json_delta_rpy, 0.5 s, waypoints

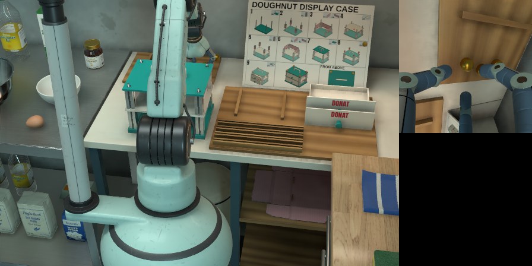R 625 38 79, 35 -1 -94, 87 -37 33, 44, tips 0 -30 146, 26 15 147, -26 15 147. Base. Camera -1022 -283 1088, 77 15 -61, 17 -99 -3

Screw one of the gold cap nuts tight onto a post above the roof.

{"arm": {"position": {"x": 21.1, "y": -2.7, "z": -47.1}, "rotation": {"roll": 0.5, "pitch": 20.3, "yaw": 0.1}, "thumb": {"thumb_x": 0.0, "thumb_y": 0.4, "thumb_z": 0.0}, "index": {"index_x": 0.0, "index_y": 0.1, "index_z": -0.1}, "middle": {"middle_x": -0.1, "middle_y": 0.1, "middle_z": -0.1}}, "base": {"forward": -0.2, "left": 0.0, "turn_left": 0.0}}
